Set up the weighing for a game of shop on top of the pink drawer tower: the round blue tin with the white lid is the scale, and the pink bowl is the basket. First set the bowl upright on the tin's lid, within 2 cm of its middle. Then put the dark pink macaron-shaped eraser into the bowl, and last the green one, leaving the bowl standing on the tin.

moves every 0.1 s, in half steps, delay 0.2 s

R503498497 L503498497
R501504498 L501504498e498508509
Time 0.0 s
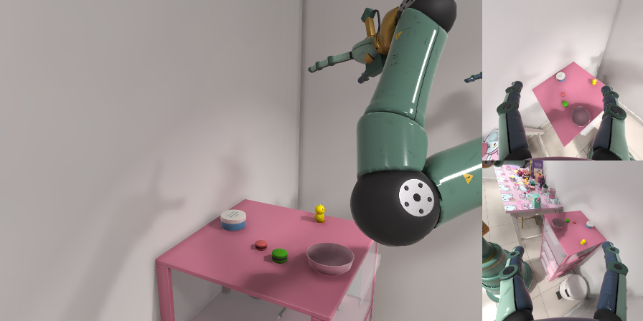C516 R637523467417542463449469580083t500451596i500549597e710545450 L542510414458546578591522536083t500550596i500451597e542539345

R503516500e493524502 L501516498e496526520
R503532500e489544504 L503532500e493546526
R501546498e490556502 L503544500e495558527
R501554498e494560500 L501552498e499568526
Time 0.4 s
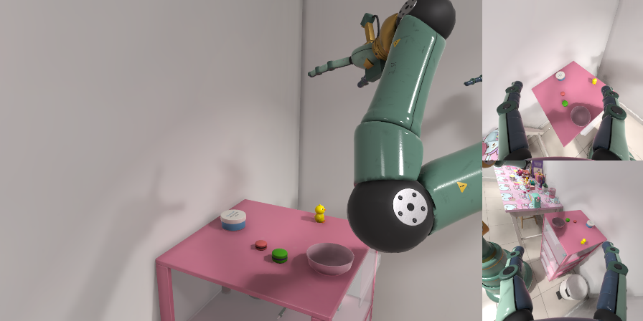C516 R637526467417542463449469580083t500450596i500549597e709547450 L542513414458546578591522536083t500550596i500451597e541542347

R503550497e494554500 L503548497e499562523
R503542497e495548503 L503542497e497552521
R503540497e495546503 L503540497e497550521
R503540497e495546503 L503540497e497550521
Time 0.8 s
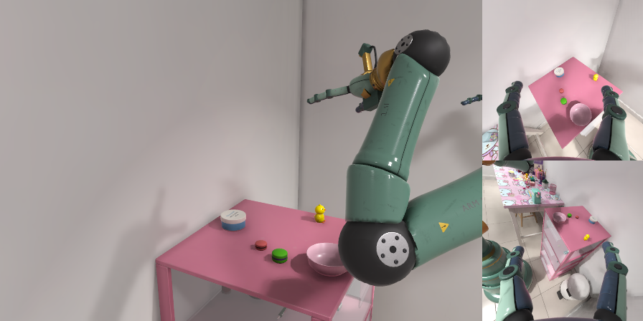C516 R637537467417542463449469580083t500450596i500549597e708559450 L542524415458546578591522536083t500550596i500451597e541556353

R503534497e495542506 L503534497e496544523
R503522497e492534509 L503522497e490530523
Le493514518
hold
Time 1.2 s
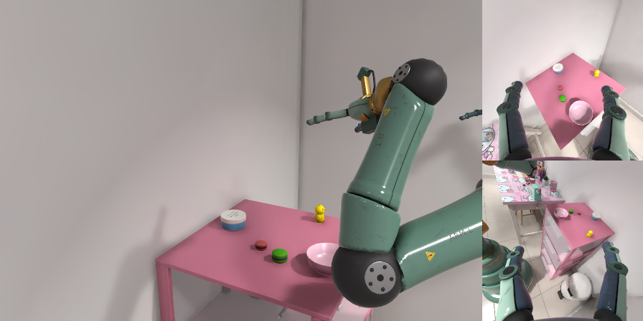C516 R637545467417542463449469580083t500450596i500549597e707569451 L542532414458546578591522536083t500550596i500451597e540567358

R503498497
L503500497
hold
L500508500t500494500i500508500
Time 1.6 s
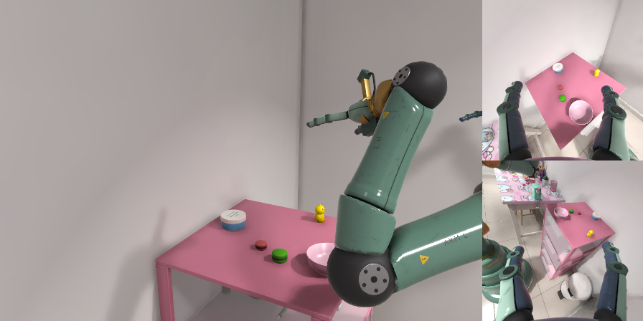C516 R637545466417542463449469580083t500450596i500549597e706571452 L542533414458546578591522536083t500550596i500451597e539568360

L489530504498502496500t500488500i500512500e515530486
L481558510495504490500t500488500i500511500e526548470
L478580510495504488500t500490500i500511500e539564468
L480594511493504486500t500493500i500511500e548574475
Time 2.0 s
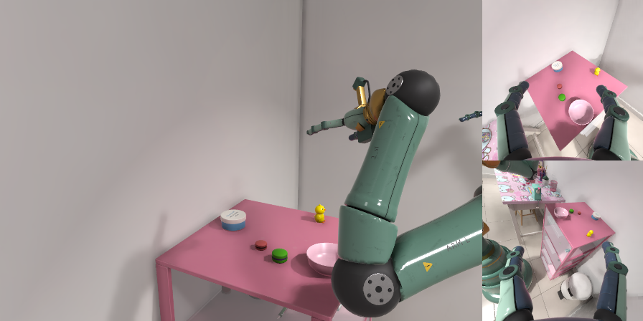C516 R637545467417542463449469580083t500450596i500549597e706571452 L540537415460548578591520535070t500541597i500460597e541571359

L485602514493504486500t500495500i500511500e554572481
L490606515492506485500t500495500i500509500
L492608512492506485500t500495500i500504500
L495604509493506486500t500493500i500503500
